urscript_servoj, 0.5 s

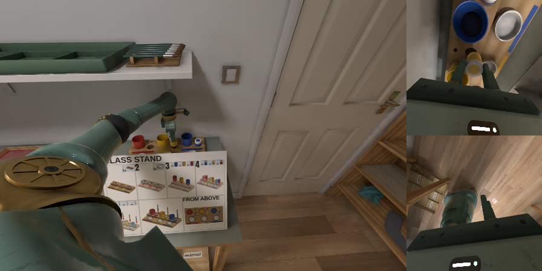R joints 40 59 -49 127 102 -119 97, 361 -271 143, 5 0 -100, 0 -100 0, 30. L joints 56 57 -46 50 100 -102 -23, 477 591 110, 0 0 -100, -64 -77 0, 37. Torso joints 381. Base. Head 41 39. Camera 116 57 629, 58 51 -63, 66 -75 0
servoj([0.7010, 1.0231, -0.8581, 2.2222, 1.7778, -2.0742, 1.6891]) # right
rq_move(186) # right
servoj([0.9700, 1.0020, -0.7979, 0.8669, 1.7503, -1.7719, -0.3986]) # left
rq_move(170) # left
set_torso([0.381])
set_base([0.000, 0.000, 0.0000])
set_head([0.7222, 0.6822])

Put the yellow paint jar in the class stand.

servoj([1.0003, 0.9478, -0.7977, 0.7476, 1.6960, -1.7296, -0.4808]) # left
rq_move(183) # left
set_base([0.000, 0.000, 0.0001])
